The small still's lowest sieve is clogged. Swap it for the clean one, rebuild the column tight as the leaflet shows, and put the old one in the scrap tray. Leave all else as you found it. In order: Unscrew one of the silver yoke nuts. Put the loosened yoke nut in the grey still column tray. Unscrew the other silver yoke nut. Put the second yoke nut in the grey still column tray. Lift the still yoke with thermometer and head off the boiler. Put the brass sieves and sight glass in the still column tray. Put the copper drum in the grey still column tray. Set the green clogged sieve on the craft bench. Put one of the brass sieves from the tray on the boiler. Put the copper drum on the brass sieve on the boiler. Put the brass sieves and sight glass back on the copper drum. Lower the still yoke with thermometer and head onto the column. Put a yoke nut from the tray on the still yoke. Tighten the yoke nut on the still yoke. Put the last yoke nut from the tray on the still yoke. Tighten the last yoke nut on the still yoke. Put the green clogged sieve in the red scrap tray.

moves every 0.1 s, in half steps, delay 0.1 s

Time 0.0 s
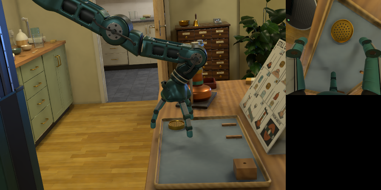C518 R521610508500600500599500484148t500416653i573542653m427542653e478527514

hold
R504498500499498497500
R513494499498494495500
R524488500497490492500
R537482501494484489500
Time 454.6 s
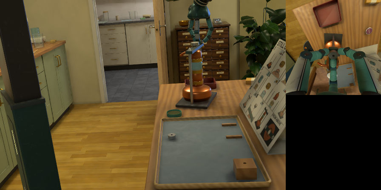C518 R558556612500600500563500422027t500478652i519511652m481511652e507496577

Rt500504500i496498500m504498500
Rt500499500i498499500m501499500
Rt500507497i490494495m509495495
Rt500515493i481489488m519489489
Rt500521489i474485482m526485482
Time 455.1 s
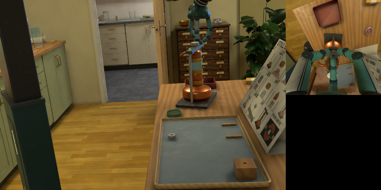C518 R558556612500600500563500422020t500481652i516509652m484509652e507496577

R499500502500508500500m525486483
R497498501500522500500i476486484m524486484
R497498501500540500500
R499498502500558500500
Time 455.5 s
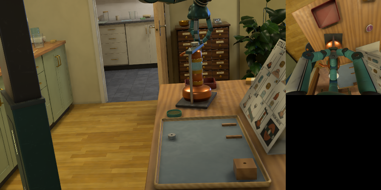C518 R558556612500600500551500414019t500482651i515509652m485509651e504503576

R500498500500570500500
R498498499501574498500
R500498500501574498500
R499498502500574500500
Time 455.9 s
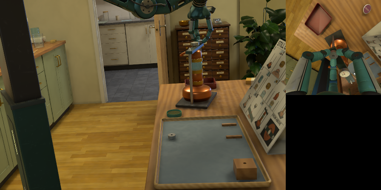C518 R558556612500600500502500400019t500482651i515509652m485509651e498516574

R499498502500574500500
R499498502500574500500
R499498502500574500500
R499498502500574500500
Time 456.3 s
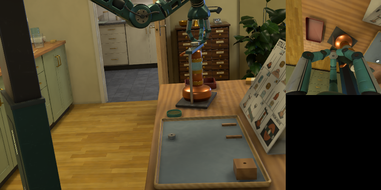C518 R558556612500600500451500413019t500482651i516509652m485509651e492523575

R499498502500566500500
R499498502500552500500
R499498502501534498500
hold
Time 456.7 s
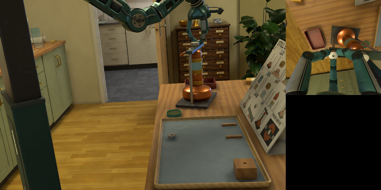C518 R558556612500600501422501437019t500482651i516509652m485509651e489526577

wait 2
Rt500510496i487492493m513492493
Rt500499500i499500500m501500500
R500498500499502502500i501500500m499500500
Rt500499500i501501500m499501500
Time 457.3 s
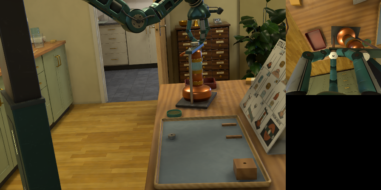C518 R558556612501600501422501438022t500481652i517510652m484509652e489526577

Rt500498499i501501499m499501499
R498500499i501501499m498501499
Rt500496499i502501499m497502499
Rt500498500i502501500m498501500
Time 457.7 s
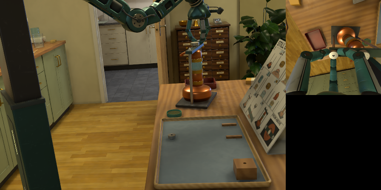C518 R558556612500600500421500439026t500479651i519511652m482510651e489526577

Rt500498501i502501501m497501501
Rt500499501i502501501m498501501
R500500500500488500500t500498501m498501501
R500500500500468500500
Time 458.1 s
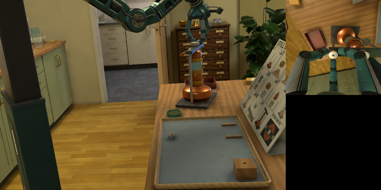C518 R558556612500600500423500436032t500476652i521512652m479512652e489526577

R500500500500440500500i501501500
R501500498500412500500
R501500498500396500500
R503498499502390501500
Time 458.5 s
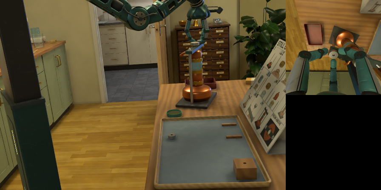C518 R558556612500600500460500408034t500475652i522513652m478512652e494521575

R502500501502390501500
R502500501503390499500
R502500501501402498500
R502498501500422500500
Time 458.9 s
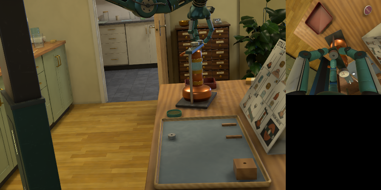C518 R558556612500600500536500407034t500475652i522513652m479512652e503506576

R499498502500450500500
R498500499500478500500
R498502499
hold
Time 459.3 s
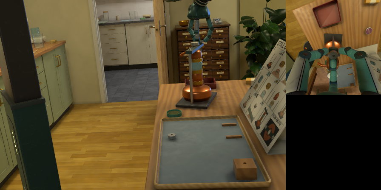C518 R558556612500600500563500422034t500475652i522513652m478512652e506496577

hold
Rt500504500i496498500m504498500
hold
Ri496498500m504497500
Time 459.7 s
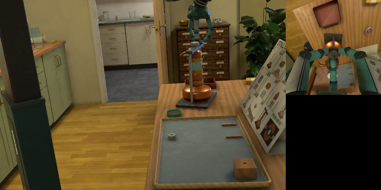C518 R558556612500600500563500422028t500478652i520511652m481511653e506496577

Rt500504500i496497500m504497500
Rt500504501i496498500m505497500
Ri496497500m500500499
Rt500502499i495497498m505497498
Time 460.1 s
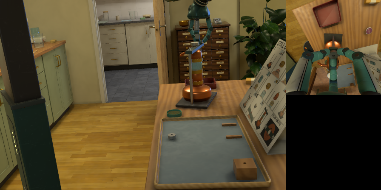C518 R558556612501600500562500422023t500481653i517510653m482510653e506496577

Rt500510494i485491491m516491491
Rt500515492i480489488m521488488
Rt500514493
R500498500500508500500
R500498500500522500500t500515492i479488487m522488487
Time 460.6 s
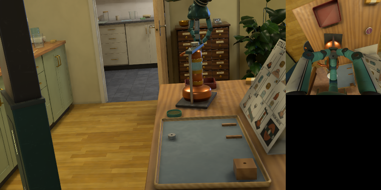C518 R558556612500600500562500422020t500482652i516509652m484509652e506497577

R500498500500540500500t500517491i477487485m524486485
R500498500500558500500t500519490i475486483m526485483
R500498500500570500500
R500498500502574501500
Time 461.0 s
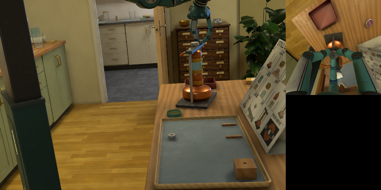C518 R558556612500600500535500406020t500482652i515509652m484509652e501510575

R500498500502576501500
R498498499500576500500
R497500501499574497500t500517491i478488486m523486485
R499500502500574500500t500518490i477487485m525486484
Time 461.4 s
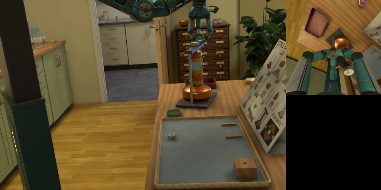C518 R558556612500600500482500402019t500482652i515509652m484509652e495520574

R499500502500574500500t500520489i476486484m526485483
R499500502500576500500
R499500502500568500500
R499500502500554500500
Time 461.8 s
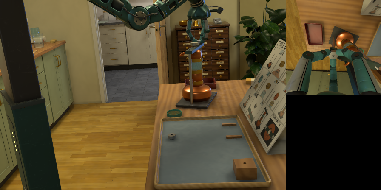C518 R558556612500600501435500424019t500482652i515509652m484509652e490525576

R499500502500534500500
R499500502498518499500
hold
R499500502500502500500
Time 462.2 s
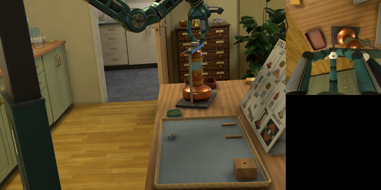C518 R558556612501600500421500438020t500482651i516509652m484509652e489526578

hold
hold
Rt500510495i486492493m514491492
Rt500499500i499500500m501500500
Ri501500500m499500500
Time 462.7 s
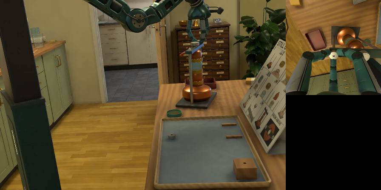C518 R558556612500600500421501438021t500482651i517510652m483510653e489526577

Rt500498500m499501500
Rt500498500i501500500m499501500
Rt500498500i501501500m498501500
Rt500495500i504502499m495503499
Ri504503500m496502500
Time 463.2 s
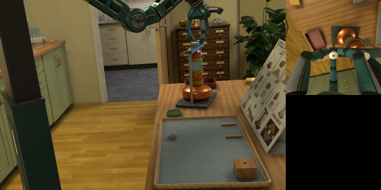C518 R558556612500600500421501439030t500477652i520512652m480512652e489526578

Rt500497501i503502500
Rt500498501
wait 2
R500500500500488500500
R498498499500468500500
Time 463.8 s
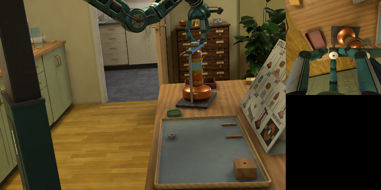C518 R558556612500600500421501438035t500474653i522513652m478513653e489526577

R498498499500440500500
R501500498500412500500
R501502498500396500500
R503500499500390500500
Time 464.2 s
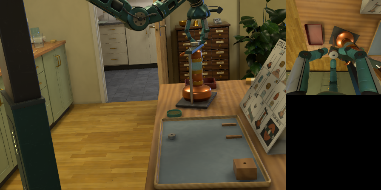C518 R558556612500600500460500408035t500474653i522513652m478513653e494521575

R503500499500390500500
R503498499500390500500
R506498496500402500500m503498498
R510498492500422500500m504498498
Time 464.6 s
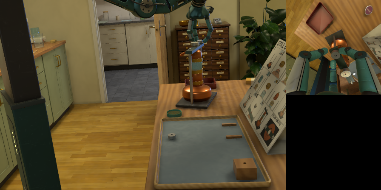C518 R557556613500600500537500407040t500474653i525515653m475515654e503506576

R511500490500450500500i496497499m505497498
R511500490501476498500i492495498m505497498
R510502492i491495497m505497498
Ri490494497m506497498
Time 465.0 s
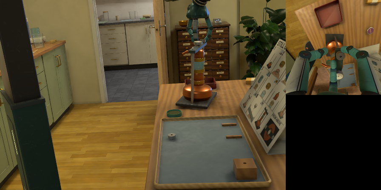C518 R557555613499600501563501422041t500474653i528516654m475514653e506497577

hold
Rt500505500i495497498m506497499
Ri496498499m505497500
Rt500505500
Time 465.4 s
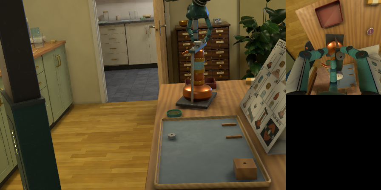C518 R557555613499600501563501422038t500478653i527516654m476514653e506496577

Rt500505500i497498499m506497500
Rt500505500m506496499
Rt500505500m507496499
Rt500505500m508495499
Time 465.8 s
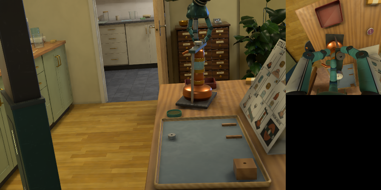C518 R557555613499600501563501422034t500483653i528516654m477513654e506496577

Rt500505500
Rt500505500m509495498
Rt500505500m509495498
Rt500505500m509495498
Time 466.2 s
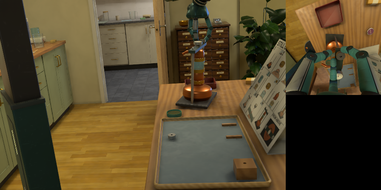C518 R557555613499600501563502422027t500489653i528516654m481511654e506496577

Rt500506499m508495498
Rt500505500m508495498
Rt500503500m508495498
Rm508495498
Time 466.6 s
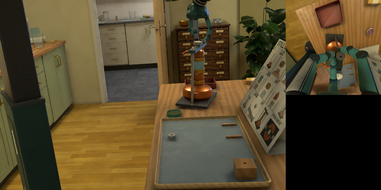C518 R557555613499600501563502422018t500495653i528516654m486508654e506496577

Rm508495498
Rm508495498
Rt500504498i492495497m508496496
Rt500514492i479488490m520489486
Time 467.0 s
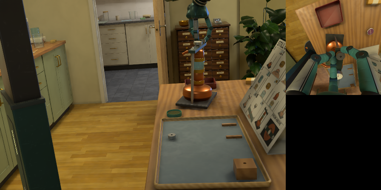C518 R557555613499600501563502423015t500496653i528516654m490506655e506496577

Rt500524483i464479478m533481471
Rt500530475i455474466m540477458
Ri460477468m540477458
R502500486498508499500t500525479i474485479m537478461
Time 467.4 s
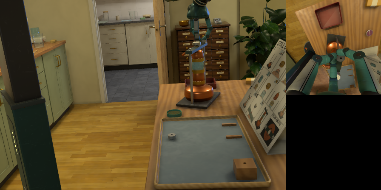C518 R558556614500600501563501423000t500503648i509505646m494504651e507496578

R502500486498520499500
R502500486497536501500t500493504i507504507m502499501
R503502484497552501500i506503506
R503502484497562501500i505503506
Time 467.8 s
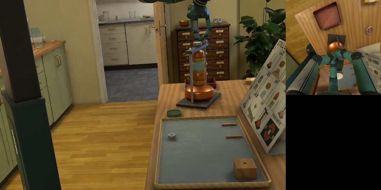C518 R558555614500600502551502414000t500501650i511506648m493504653e504504576

R505506480497568501500i502501503
R505506480497568501500i500500502
R503506479497568501500i500500502
R502508481497568501500i501501503
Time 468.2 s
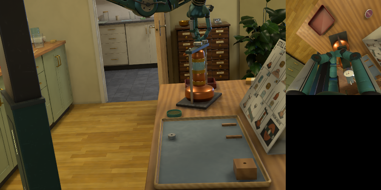C518 R558555614500600501509501400000t500496652i508505649m492504654e498515575

R503510488497568501500i501501503
R507510494498568499500i500500503
R508510497500568500500i499500502
R508510497500566500500i499499502
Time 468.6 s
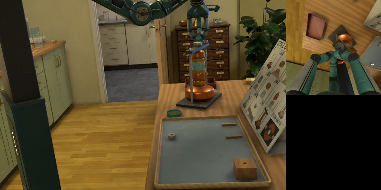C518 R557554612500600500463501407000t500494653i507504651m493504654e493522575

R504510495500566500500i498499501
R504508495498560499500i497498501
R504506495498548499500t500516491i484491489m520488486
R503502499500532500500t500525483i471484476m531482474
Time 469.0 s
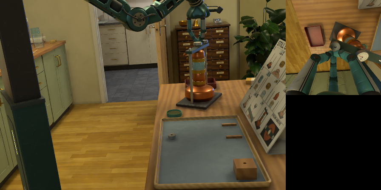C518 R558555612500600500428500431000t500494654i507504654m493504654e490526577

R502502501501516498500t500529479i467481468m535480467
R499500502t500529478i467481468m535480466
Rt500525483i471483475m530483474
Rt500519488i478487483m524486482
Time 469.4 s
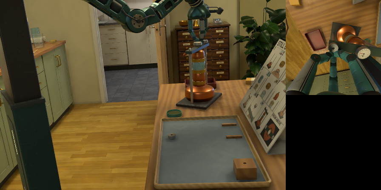C518 R558556612501600500421501439000t500496652i506504652m496503652e489526577

R502498501t500517490i480489485m521488484
R500492500t500508494i488493491m512493491
R497484501t500498499i498499498m500500498
R497476501t500494500i503502500m495503500
